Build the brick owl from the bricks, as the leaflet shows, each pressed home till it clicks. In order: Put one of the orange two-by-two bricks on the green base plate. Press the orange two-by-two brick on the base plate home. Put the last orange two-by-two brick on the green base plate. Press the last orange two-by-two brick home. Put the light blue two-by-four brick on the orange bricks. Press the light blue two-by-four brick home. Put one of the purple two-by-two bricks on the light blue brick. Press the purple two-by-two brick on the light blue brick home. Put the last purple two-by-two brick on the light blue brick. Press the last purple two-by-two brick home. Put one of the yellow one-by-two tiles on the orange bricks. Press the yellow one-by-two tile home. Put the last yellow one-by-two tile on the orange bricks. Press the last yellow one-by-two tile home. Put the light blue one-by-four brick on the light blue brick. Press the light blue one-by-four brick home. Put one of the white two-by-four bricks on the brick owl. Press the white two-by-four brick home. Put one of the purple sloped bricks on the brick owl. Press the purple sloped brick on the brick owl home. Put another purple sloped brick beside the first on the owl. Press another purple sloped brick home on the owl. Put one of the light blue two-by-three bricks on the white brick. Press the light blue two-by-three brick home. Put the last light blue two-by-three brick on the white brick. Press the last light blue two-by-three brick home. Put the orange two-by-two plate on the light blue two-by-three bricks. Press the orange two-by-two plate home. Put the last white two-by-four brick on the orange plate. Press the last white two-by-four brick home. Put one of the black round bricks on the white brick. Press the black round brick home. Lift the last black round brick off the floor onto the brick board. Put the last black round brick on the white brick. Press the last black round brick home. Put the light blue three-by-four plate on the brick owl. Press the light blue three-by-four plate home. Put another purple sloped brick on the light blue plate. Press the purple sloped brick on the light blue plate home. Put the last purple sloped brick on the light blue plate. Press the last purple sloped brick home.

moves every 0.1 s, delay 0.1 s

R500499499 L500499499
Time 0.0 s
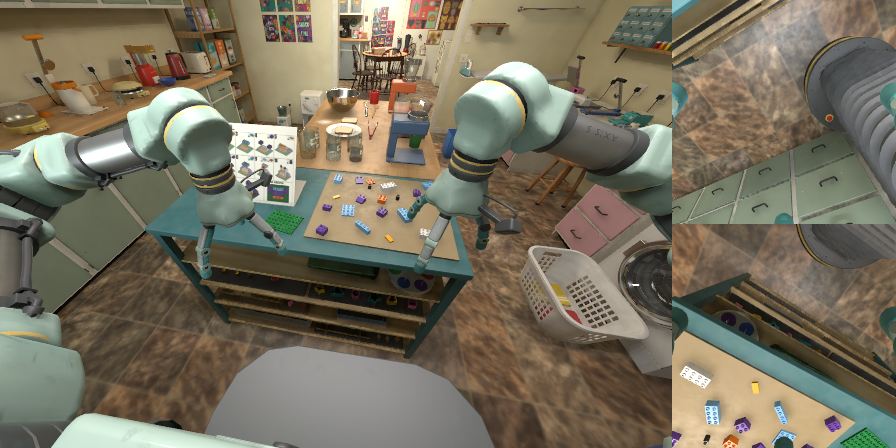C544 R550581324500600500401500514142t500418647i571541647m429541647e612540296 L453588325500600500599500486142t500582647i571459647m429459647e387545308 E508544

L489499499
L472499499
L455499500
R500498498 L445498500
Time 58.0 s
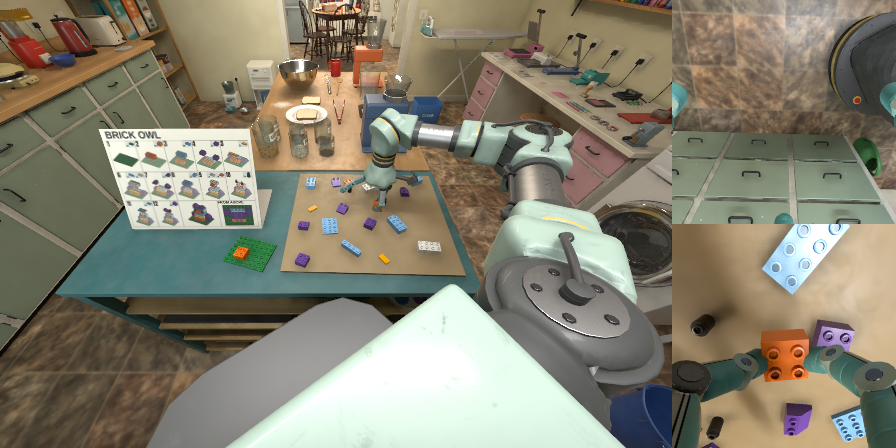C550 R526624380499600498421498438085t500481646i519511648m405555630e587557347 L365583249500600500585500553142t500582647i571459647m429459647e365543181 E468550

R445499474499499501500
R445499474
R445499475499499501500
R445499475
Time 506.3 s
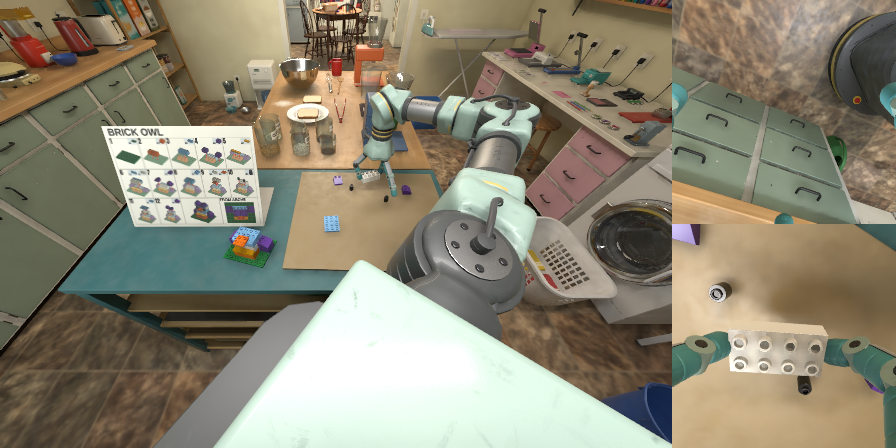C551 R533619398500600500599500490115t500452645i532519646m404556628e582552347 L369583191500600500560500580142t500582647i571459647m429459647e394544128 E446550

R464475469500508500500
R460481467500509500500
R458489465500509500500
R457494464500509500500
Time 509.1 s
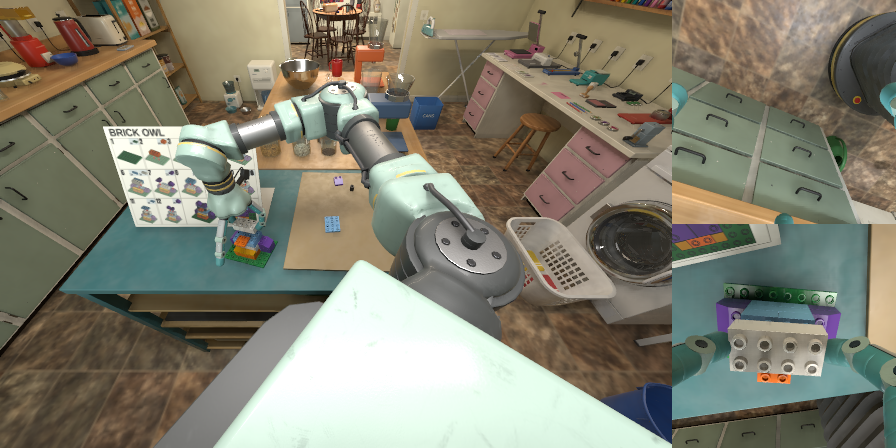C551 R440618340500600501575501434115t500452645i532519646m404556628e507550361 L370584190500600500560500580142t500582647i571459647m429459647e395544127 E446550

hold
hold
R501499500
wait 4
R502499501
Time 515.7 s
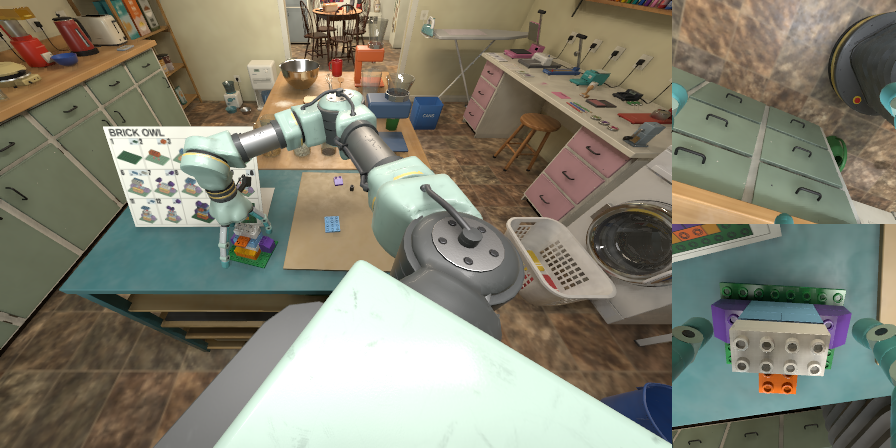C551 R439621339499600500574501433142t500426649i565538649m423544644e507553361 L370584190500600500560500580142t500582647i571459647m429459647e395544127 E446550

Rt500492498
hold
hold
R501494500
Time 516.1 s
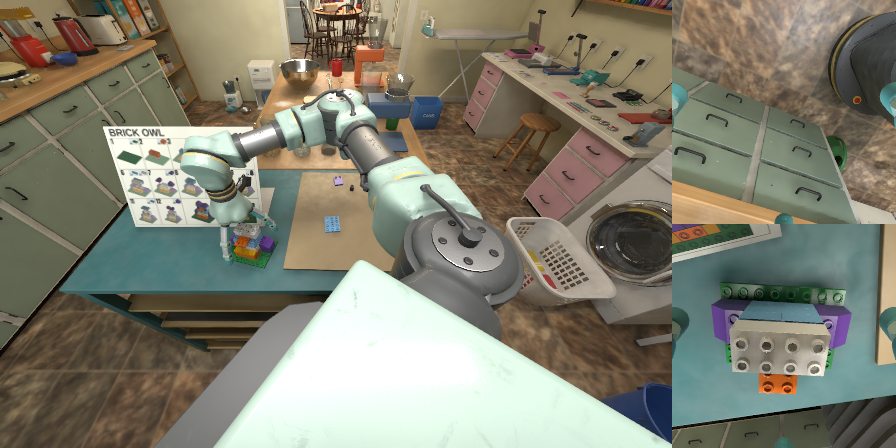C551 R439621339499600500574501433142t500418647i571541647m428541647e507553361 L370584190500600500560500580142t500582647i571459647m429459647e395544127 E446550

R501490500
R501486500
R501484500
R501486504500501500500
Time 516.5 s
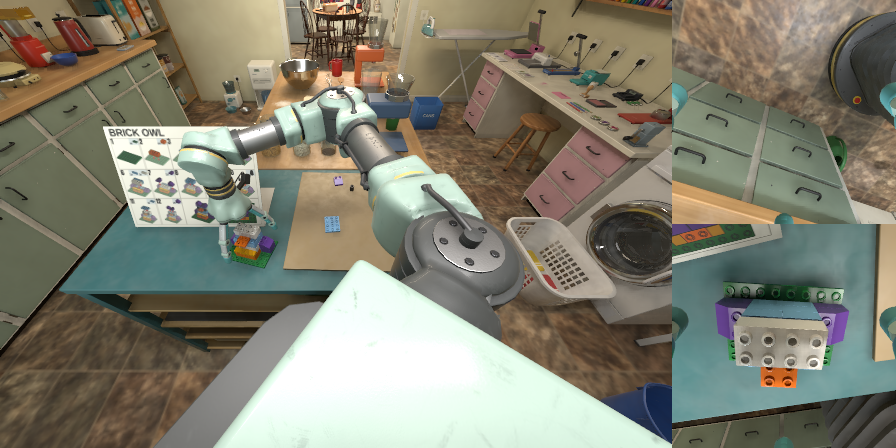C551 R439618339499600500574501433142t500418647i571541647m428541647e507551361 L370584190500600500560500580142t500582647i571459647m429459647e395544127 E446550

R501488508500503499500
R500490511500505499500
R500492512500506499500
R500494509
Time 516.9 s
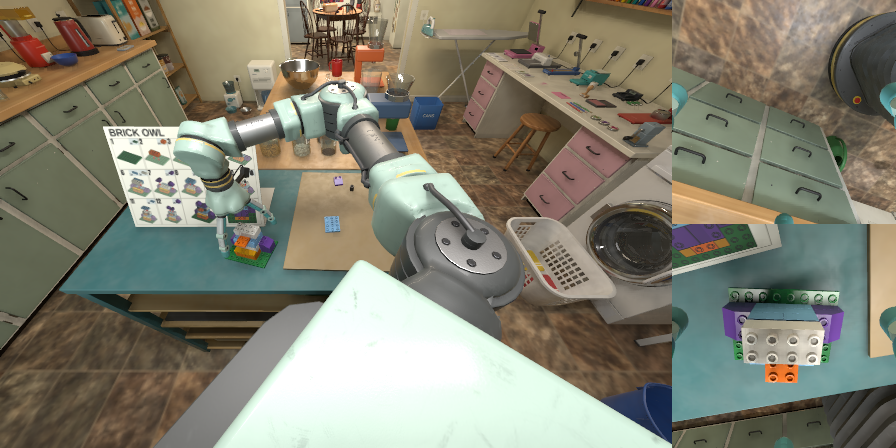C551 R439615342500600500571500430142t500418647i571541647m428541647e507549361 L370584190500600500560500580142t500582647i571459647m429459647e395544127 E446550

hold
hold
hold
hold
Rt500500499i498499500m489506493
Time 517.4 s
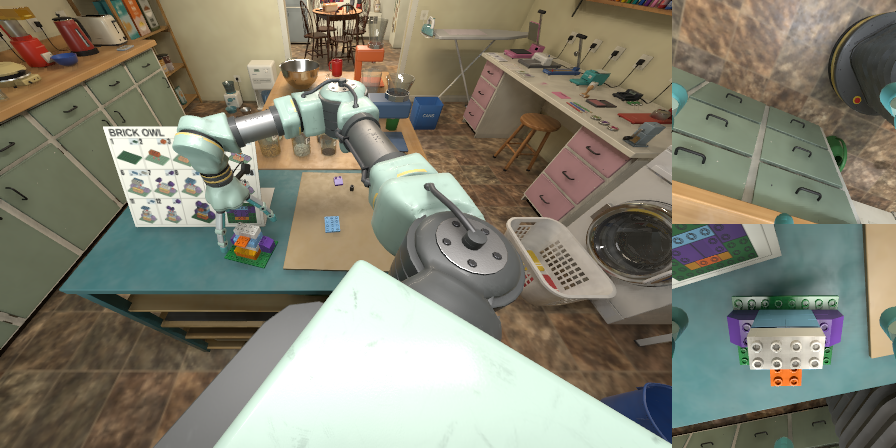C551 R439614343500600500570500429142t500418647i571541647m428541647e507548361 L370584190500600500560500580142t500582647i571459647m429459647e395544127 E446550

Rt500516505i484491505m486508491
Rt500523507i484491505m486508491
Rt500523506i484491504m486508489
Rt500524503i484491502m489507489
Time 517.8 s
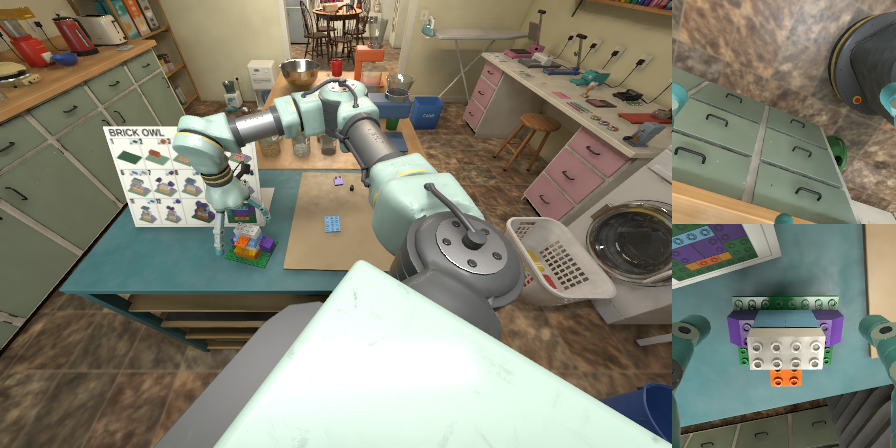C551 R439614343500600500570500428134t500440653i555532652m412550636e507548361 L370584190500600500560500580142t500582647i571459647m429459647e395544127 E446550

Rt500524502i484491502m491506491
Rt500524500i484491501m494504494
Rt500524497i484491499
Rt500523496i484491498
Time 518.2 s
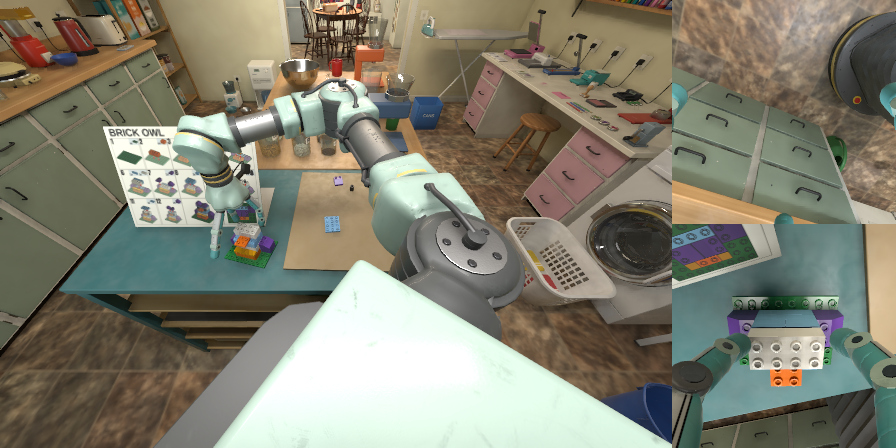C551 R439614343500600500570500428106t500471654i536521653m403557627e507548361 L370584190500600500560500580142t500582647i571459647m429459647e395544127 E446550

Rt500518495i485491497
Rt500513495i487492498
Rt500508496i488493498
Ri489493498
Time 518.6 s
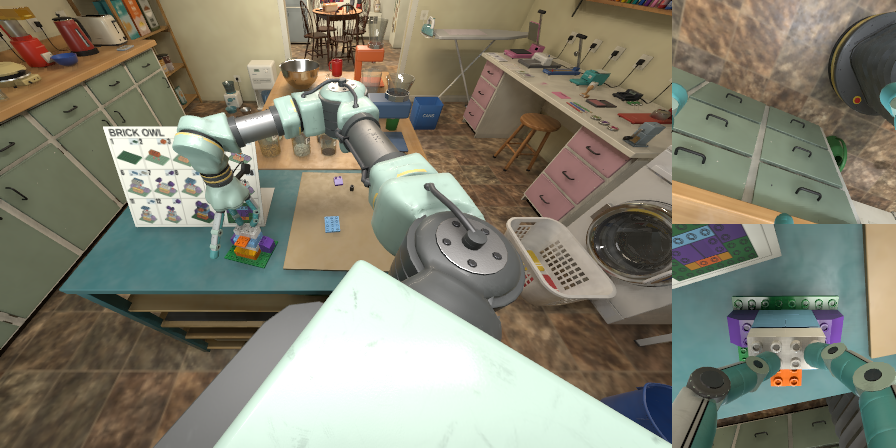C551 R439614343500600500570500428080t500491648i519511650m402557627e507548361 L370584190500600500560500580142t500582647i571459647m429459647e395544127 E446550

Ri489493497
Ri495497497
Ri495497498
hold
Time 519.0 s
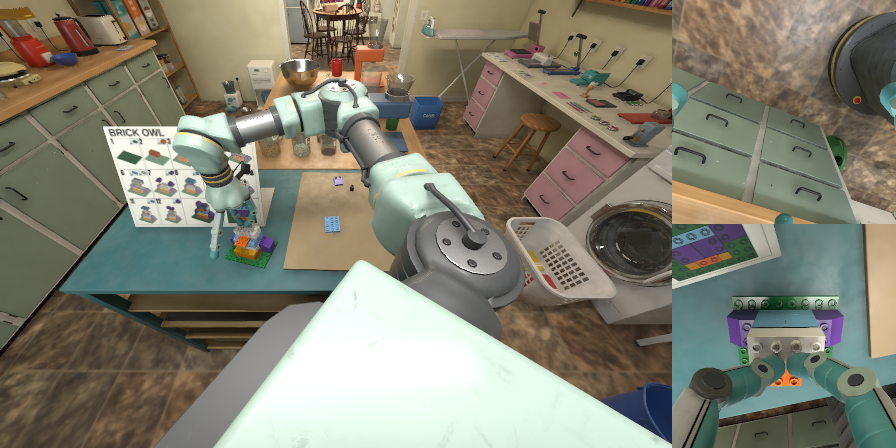C551 R439614343500600500570500429071t500492647i508504647m402557627e507548361 L370584190500600500560500580142t500582647i571459647m429459647e395544127 E446550

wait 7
R502501500
R503503500
R503505500
R503505501
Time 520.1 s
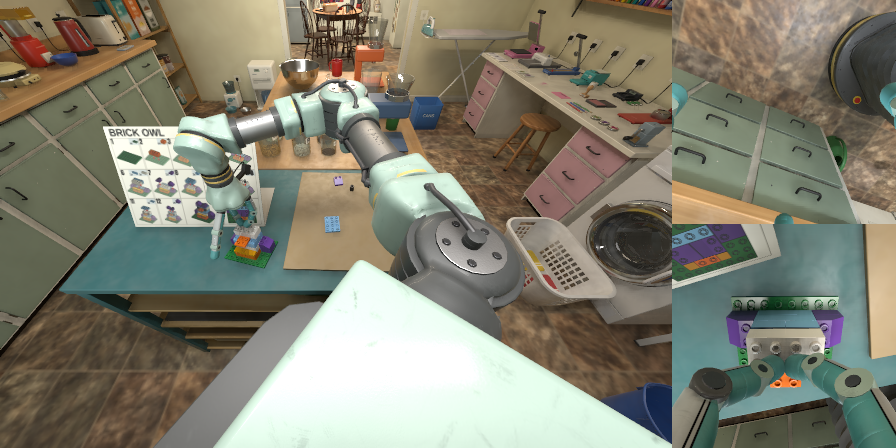C551 R439615343500600500570500428070t500492647i508504647m402557627e507549361 L370584190500600500560500580142t500582647i571459647m429459647e395544127 E446550

R502505501
R502505500
R501505500
R501506499t500499500
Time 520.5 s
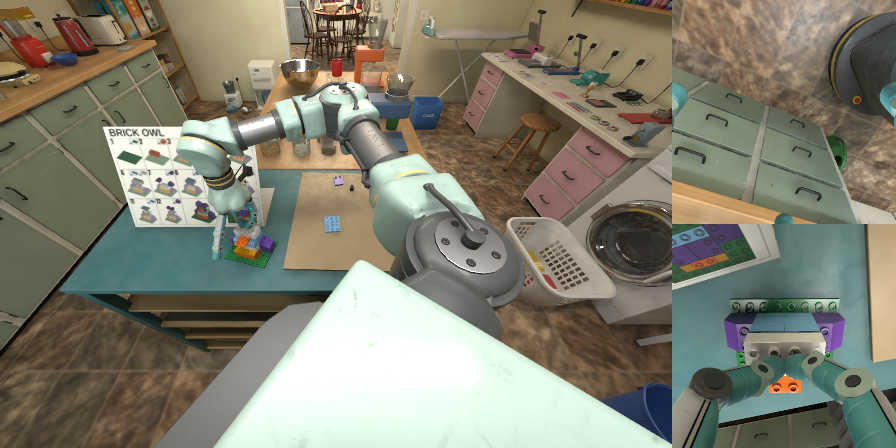C551 R439616343500600500570500428070t500493647i508504647m402557627e507550361 L370584190500600500560500580142t500582647i571459647m429459647e395544127 E446550

R501508499500499500500
R502509499t500498501
R502510499t500496501i498500499
R502511499t500495503
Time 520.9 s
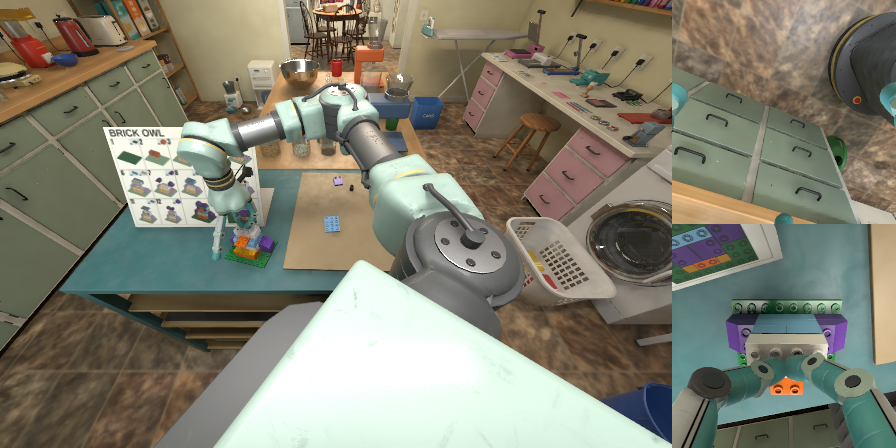C551 R439617344499600501570502429069t500493645i507504646m402557627e507550361 L370584191500600500560500580142t500582647i571459647m429459647e394544128 E446550

R503512499t500495504i499500500
R503513499499500499500
R503515498t500493505
R503515498t500492505i500499500
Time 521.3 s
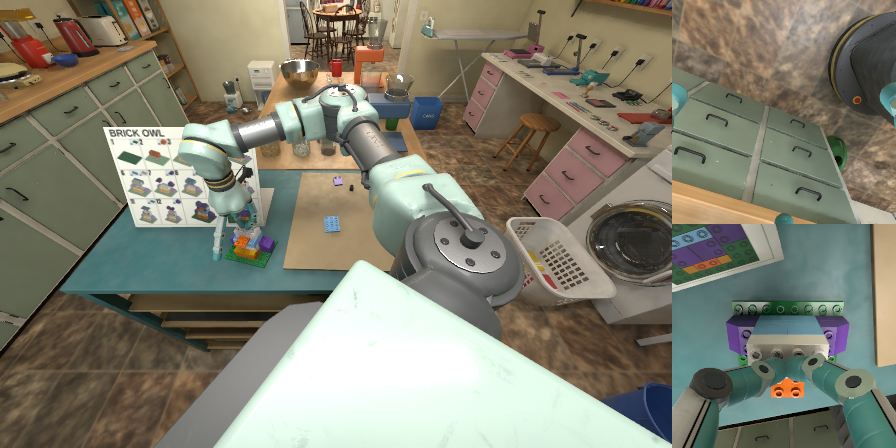C551 R438617344499600502570502429069t500495645i507505647m402557627e507550361 L370584191500600500560500580142t500582647i571459647m429459647e394544128 E446550

Rt500490505
Rt500488505
Rt500487505
R503515498t500486505
R503515498i500498500
Rt500487506i501497500
